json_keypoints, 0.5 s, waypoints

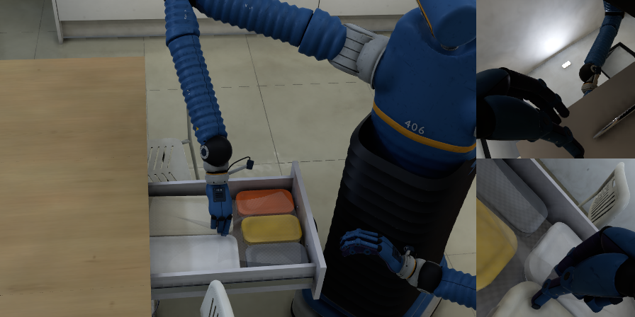R 532 -313 67, -1 -1 -100, 71 71 -1, 0, tips 15 28 145, 16 48 137, 6 39 67, -10 36 58. L 366 -9 74, 39 -87 -31, -13 28 -95, 35, tips 15 -16 144, 23 -67 142, 6 -67 142, -10 -67 138. Camera 1455 375 1431, -59 -42 -69, -62 79 5
{"right": {"points": [532.5, -312.7, 187.1, 524.6, -320.6, 67.2, 539.0, -306.2, 67.0], "thumb": [15.0, 27.9, 144.9], "index": [15.7, 47.7, 136.9], "middle": [6.3, 38.8, 66.8], "ring": [-9.6, 35.6, 57.7]}, "left": {"points": [319.8, 95.2, 111.2, 362.9, -1.2, 47.9, 370.0, -16.7, 100.5], "thumb": [15.0, -16.3, 144.4], "index": [23.4, -66.7, 142.0], "middle": [6.0, -66.6, 142.3], "ring": [-10.4, -67.0, 137.9]}}

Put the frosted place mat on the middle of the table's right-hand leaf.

{"right": {"points": [531.7, -313.3, 202.1, 524.8, -320.5, 82.1, 538.9, -306.3, 82.1], "thumb": [17.2, 60.7, 139.5], "index": [18.7, 30.6, 129.6], "middle": [6.6, 36.1, 66.5], "ring": [-9.6, 35.7, 57.7]}, "left": {"points": [320.5, 94.6, 111.6, 363.8, -1.8, 48.2, 370.9, -17.4, 101.3], "thumb": [14.9, -15.6, 144.1], "index": [23.2, -66.4, 141.7], "middle": [5.7, -66.4, 142.2], "ring": [-10.6, -67.7, 136.9]}}
